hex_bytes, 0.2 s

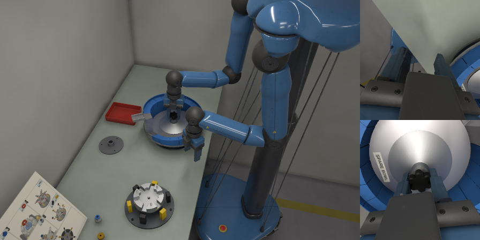R -14 1027 1142, 0 100 0, -99 0 11, 38. L 71 1030 901, 0 100 1, -58 -1 82, 62. Base. Camera 1159, 1 68 73, 100 -2 0

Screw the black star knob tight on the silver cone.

7FF8048047FB800CF7FF780080080080080080057D800800800
